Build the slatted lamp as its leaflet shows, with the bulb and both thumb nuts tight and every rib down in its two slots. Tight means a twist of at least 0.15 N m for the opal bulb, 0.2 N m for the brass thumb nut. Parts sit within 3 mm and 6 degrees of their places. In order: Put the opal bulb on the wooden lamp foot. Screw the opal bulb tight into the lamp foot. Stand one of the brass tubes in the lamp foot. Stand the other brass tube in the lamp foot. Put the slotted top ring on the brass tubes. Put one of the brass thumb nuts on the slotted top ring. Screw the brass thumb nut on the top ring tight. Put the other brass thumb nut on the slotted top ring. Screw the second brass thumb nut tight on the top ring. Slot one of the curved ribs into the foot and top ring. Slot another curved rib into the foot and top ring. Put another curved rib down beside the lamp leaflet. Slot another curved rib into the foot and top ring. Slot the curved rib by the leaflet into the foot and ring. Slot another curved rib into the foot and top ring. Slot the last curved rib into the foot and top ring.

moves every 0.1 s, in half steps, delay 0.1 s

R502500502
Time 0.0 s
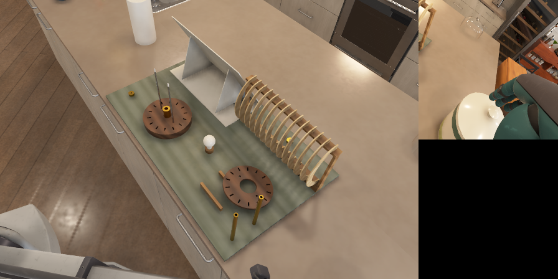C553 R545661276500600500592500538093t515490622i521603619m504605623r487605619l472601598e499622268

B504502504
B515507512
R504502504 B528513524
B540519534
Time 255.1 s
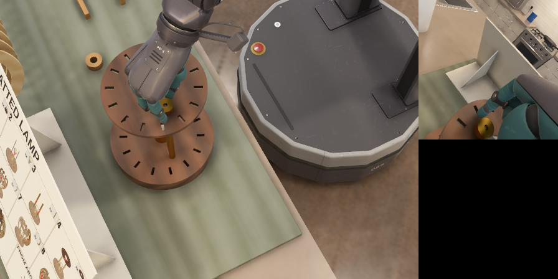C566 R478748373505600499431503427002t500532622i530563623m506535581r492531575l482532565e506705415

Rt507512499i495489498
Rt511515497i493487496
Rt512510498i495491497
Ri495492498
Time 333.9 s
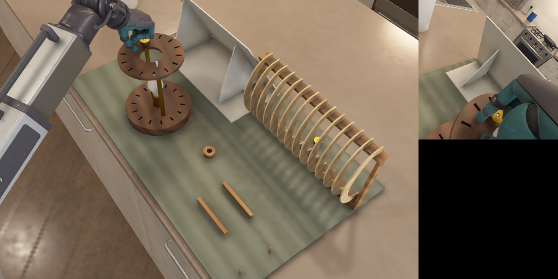C553 R449688472495600500557502582001t504533621i527564623m506535582r492530574l483532565e427645426

Rt509494500i491505499
Rt511496500i491504499
Rt499500500i500500501
Rt502499500i497499500m500501504r499501502l500500503
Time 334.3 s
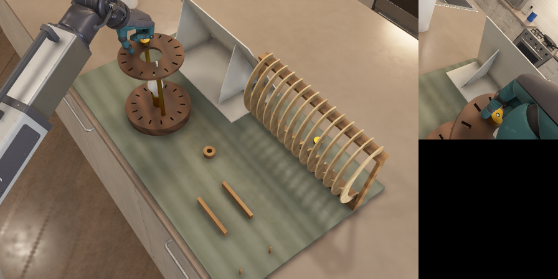C553 R449688472495600500557503582011t513526622i519570623m506535582r492530574l483532565e427645426

Rt503499500i498500500m500501505r499501503l500501505
Rt505502500i494501499r499501503l500501505
Rt503505500i496499500
R506500498
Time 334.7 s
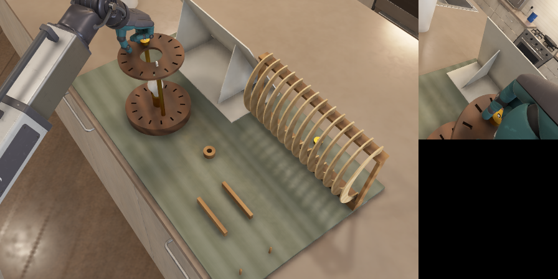C553 R448688473495600500557503582010t515528622i517569623m506536586r491532578l482532570e427645426

R506500498t500504500
Rt500504500i499495499
R506500498i499494499
R504500498t500504500
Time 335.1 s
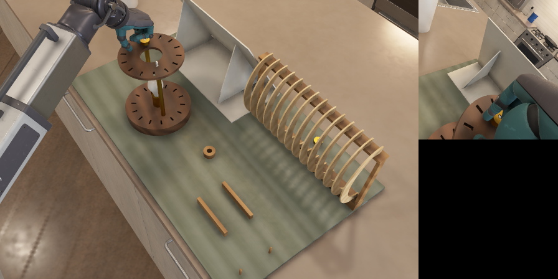C553 R448688473495600500557503582005t515532622i517568623m506536586r491532578l482533570e427645426

Rt500504500i499498500
R504500498t500504500
hold
R504500500t500504500i500496499
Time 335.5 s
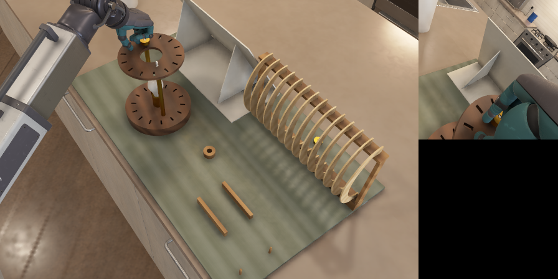C553 R448688473495600500557503582000t515535622i516565623m506536586r491532578l482533570e427645427

Rt500504500i500495499
Rt500504500i500497499
Rt499504500i499502500
Rt499504500
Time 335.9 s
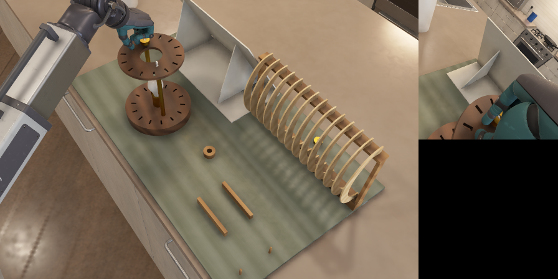C553 R448688473495600500557503582000t515539622i516562622m506536587r491532578l482533570e427645427

Rt499505500i499504501
hold
Ri500502501
R502502500t500504499i500499500
Ri501497500
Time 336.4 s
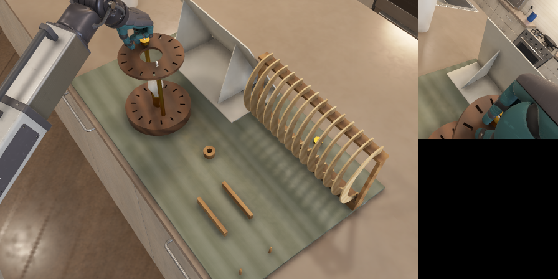C553 R448688473495600500557503582000t515540623i516563622m506537587r491532578l482533570e427645427

Ri501496499
Ri501495499
R504500500
Ri499504501
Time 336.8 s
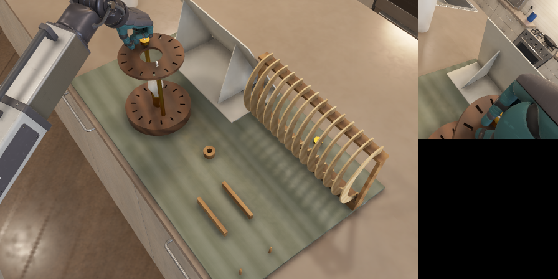C553 R448688473495600500557503582000t516540623i517557621m506537587r491532578l482533570e427645427

Ri499503501
R502500498i500499500
hold
Ri500496499
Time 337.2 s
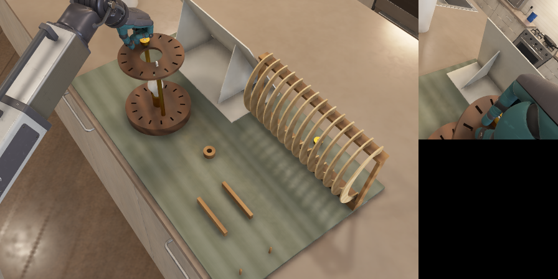C553 R448688473495600500557503582000t516540623i517558622m506537587r491532578l482533570e427645427

Ri500496499
Ri500496499
Ri500498500
Rt500506497i501498499
Rt502524488i503481492m500498497r500499497l500499498
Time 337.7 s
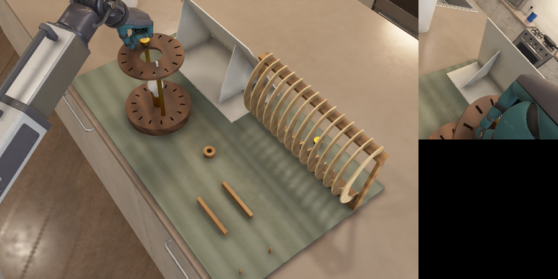C553 R448688473495600500557503582000t516541623i517554621m506537587r491532578l482533570e427645427

R502500498500502500500t505538476i507466481m500498496r500499496l501499496
R502500498500506500500t507543469i508461473m500498496r500499496
R502500500500508500500m500498496r500499496l501499496
R504500500500508500500t501506498i499500500m501498496r500499496l501499496
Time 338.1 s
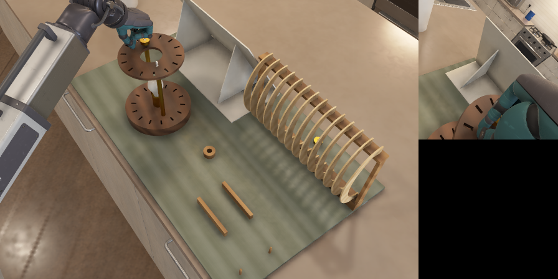C553 R448688473496600500560502580000t513542622i518548619m506537585r491531574l483531566e426645427

R504500500500508500500t502502500i499505502l500500499
R504500498500508500500i499504501m501498498r500500501l500501503
R502500498500508500500t503523489i503482492
R502500498498508500500t509546467i510459470m500498496r500500497l501500500
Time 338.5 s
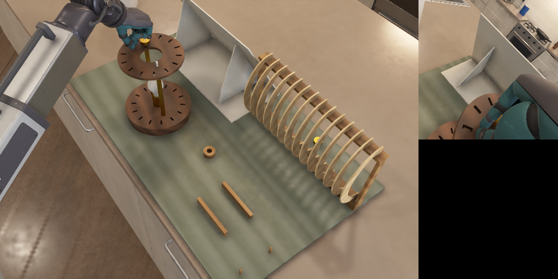C553 R448688473496600501565502576000t515541623i518551620m507537585r491530574l483531566e425645428

R502500500498508500500t508545467i509461471r500499496l501499496
R502500500500508502500t501502499i499504501l500500497
R502500498500508502500m500498499r500500501l500500502
R502500498500508500500m500498500r500501503l499501505
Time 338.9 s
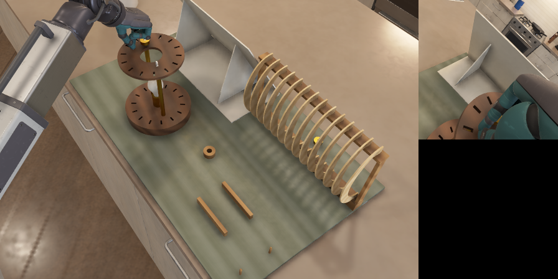C553 R448688473495600500569503572000t513540623i518551619m506537583r492529571l483531563e424644429

R502500500500508500500t510546467i509461471m500498497r500500499l500500502
R502500500500508500500m500498496r500499496l501500497
R504500500500508500500i509463473
R504500498500508500500t504509497i499500500m501498496r500499496l501500497
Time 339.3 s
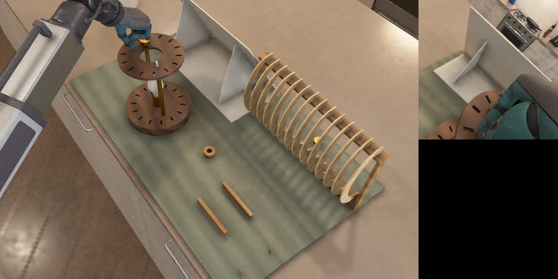C553 R448688473495600500573503568000t511542622i519546618m506537582r492529570l483531562e423644429

R502500498500508500500t504502500i499506502m501498498r500501500l500500502
R502498500498508500500m501498500r500501504l500501505
R502500500498508500500t503513496i501494498m500498502r500502505l500501507
R502500500500508500500t509546467i509461471m500498497r500500499l500500501
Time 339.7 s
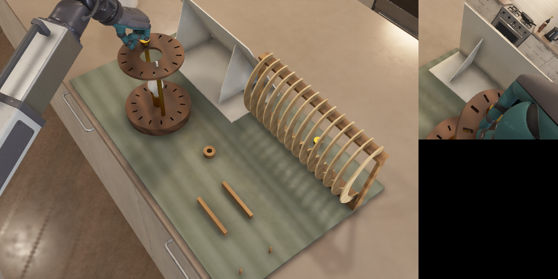C553 R448688473495600500577504564000t514540623i518551620m506536584r492530573l483531566e422644431

R502500498500506500500t509546467r500499496l501499496
R504500498500506500500t501503499i499505501l501500497
R504500498500508500500m501498499r500500501l500501502
R502500500500508500500m501498502r499501504l500501505
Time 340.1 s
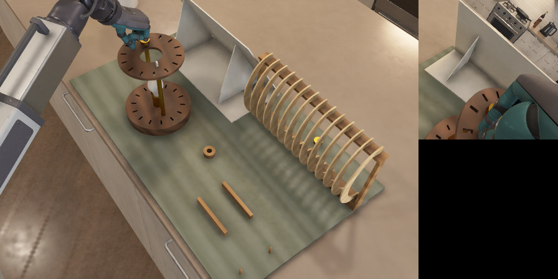C553 R448688473495600500580504559000t513541623i518550619m506536582r492529571l483531563e421644431

R502500500500508500500t510546467i509462472m501498498r500500499l500500501
R502500500500508500500m500498496r500499496l501500496
R502500500500508500500i509464473r500499496l501500496
Rt505522490i502488494m500499496r500499496l501500496
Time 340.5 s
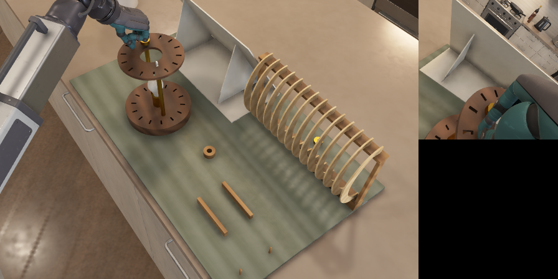C553 R448688473495600501584503555000t512542622i518546618m506537581r492529570l483531562e420644432

R504500498498502500500t504503500i499505502m501498498r500500498l500500501
Rm501498500r500501502l500500504
Rt503509497i500498499m500498502r499501505l500501506
Rt503514494i501492497m500498500r500501503l500500502
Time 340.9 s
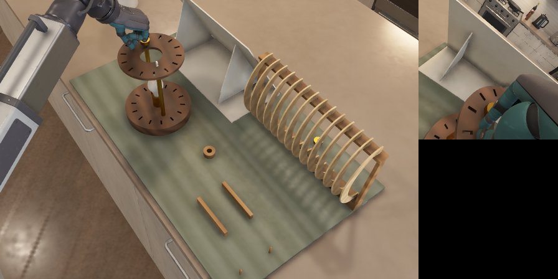C553 R448688473496600500584504554000t514540623i518550619m506536583r492530572l483531564e420644433

Rt502508496i500498499m500499500r500501502l500501502
R502500500t501493499i498513503m500500501r500501503l500501502
Rt501481499i497525504m500500504
Rt501479499i497525503r499501503l500501502
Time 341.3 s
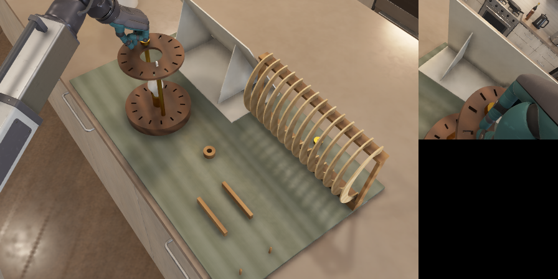C553 R448688473496600500584504554000t515535622i516560622m506536584r492531576l482532567e420644433

Ri499516501l500500504
Rt500493500i499517501
Ri499518500r500500501
Ri499520500
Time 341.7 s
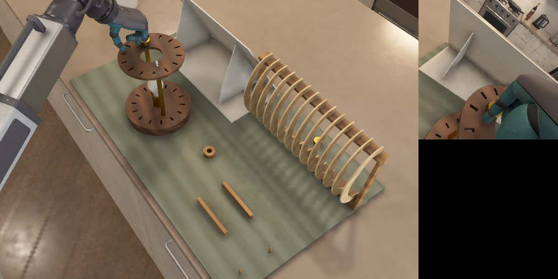C553 R447687473496600500584504554017t515519622i516565623m506536587r491532578l482532570e419644433

Ri498521499
Ri498521499
Ri497519499
hold
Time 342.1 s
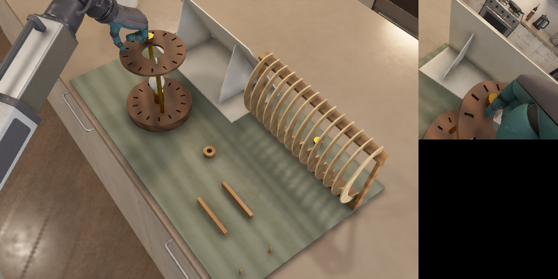C553 R448688473496600500584504554022t515519622i516577622m506536587r491532579l482532570e419644433

hold
hold
Ri498511499
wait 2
Ri498510500
hold
Ri498509500
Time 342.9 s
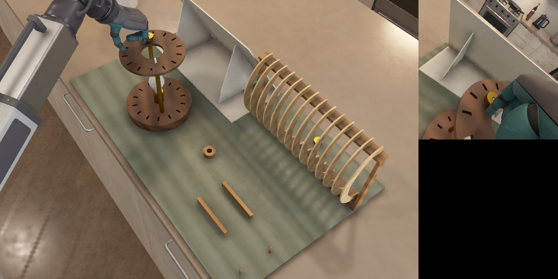C553 R448688473495600500584504554023t515519622i515578623m506536587r491532579l482532570e419644433

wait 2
Ri498508499
Ri499508499
Ri499507499
hold
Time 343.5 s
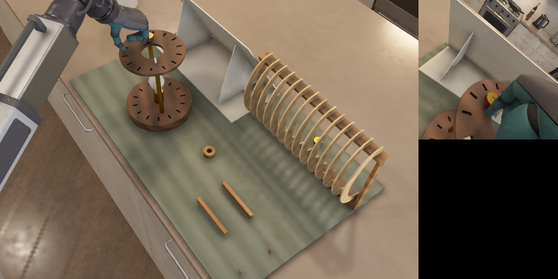C553 R448688473495600500584504554023t515519622i514578623m506536587r491532579l482532570e420644433

hold
R506500500502486500500
R506500500502474500500i500506500
R506500502502466500500
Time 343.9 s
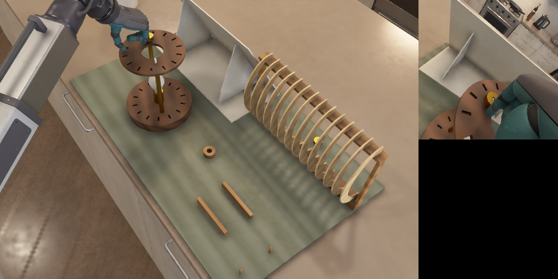C553 R448688472496600500581504559023t515519622i514578622m506536587r491532579l482532570e421644431

R504500504502464500500
R504500504502466500500
R504500502502466502500i501506500
R504500502502464502500
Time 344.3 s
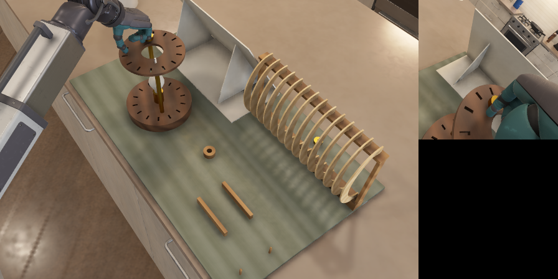C553 R448688473496600500564503577022t515519622i514577623m506536587r491532579l482532570e425645428

R506498500504464500500
R506498500504466500500i500502500
R504500498502466502500i500499500
R504502498502466502500i500495500
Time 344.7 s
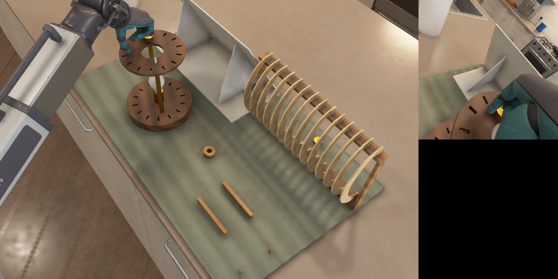C553 R448688473496600500543501590025t515519622i515582623m506536587r491532579l482532570e431645425

R502500498502468500500i500495500
R504498498502480500500i500496500
hold
R502500500
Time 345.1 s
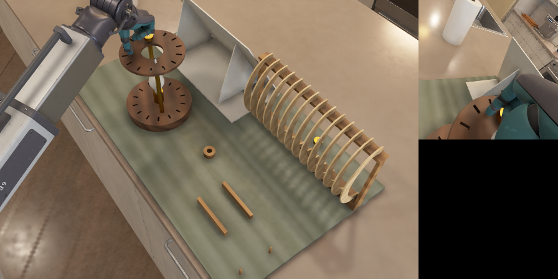C553 R449688473496600501526501597023t515519622i515577623m506536587r491532579l482532570e435645424

hold
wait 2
Rt501502500i500497500
Rt501503500i500495500
Rt500503500
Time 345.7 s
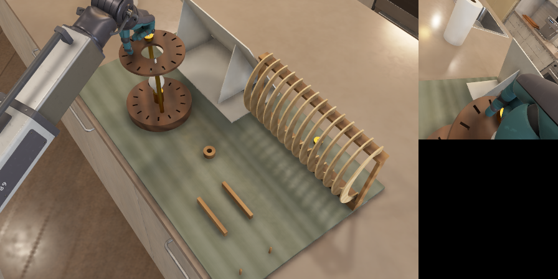C553 R448688473495600501526501597020t515520622i516575623m506536587r491532579l482532570e435645424

Rt500504500i500497500
Rt500504500i500497500
Rt500504500
Rt500504500i500497500
Rt500504500i500497500
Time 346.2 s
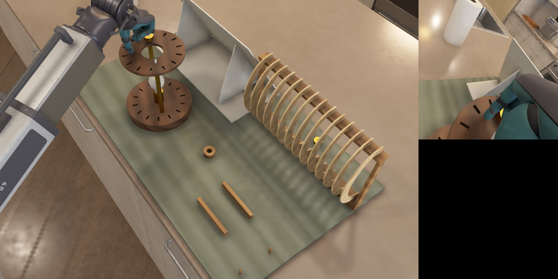C553 R448688473495600501526501597011t515526622i516569623m506536587r491532579l482532570e435645424

Rt500504500i500497500
Rt500505500i500496500
Rt500505500i500496500
Rt500505500i500495499
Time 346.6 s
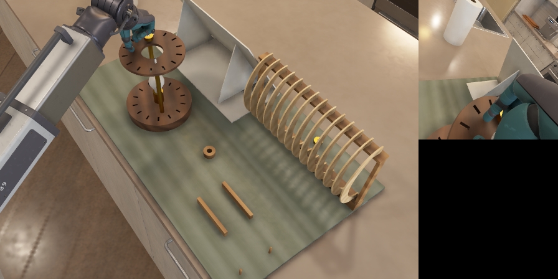C553 R448688473495600501526501597005t515531622i516566623m506536587r491532579l482532570e435645424

Rt499505500i500495499
Rt499504500i500497500
Rt500504500i500502501
Rt500504500i500502501
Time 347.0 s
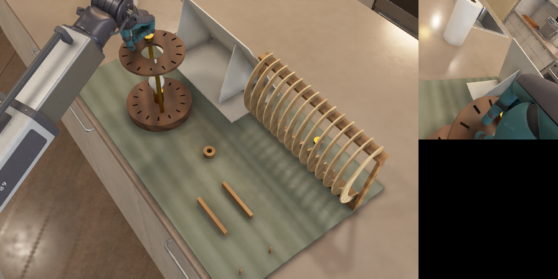C553 R448688473495600501526501597000t515536622i516562622m506536587r491532579l482532570e435645424

Rt500504500i500498500
Rt500505500i500495499
Rt500505500
Rt500505499i501496499
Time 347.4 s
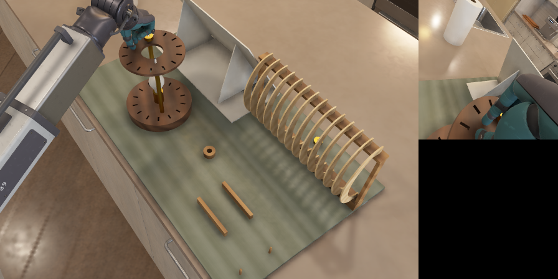C553 R448688473495600501526501597000t515540623i516559622m506537587r491532579l482532570e435645424

hold
Rt500504499
Ri499504501
Ri499507501
Ri499505501
Ri500499500
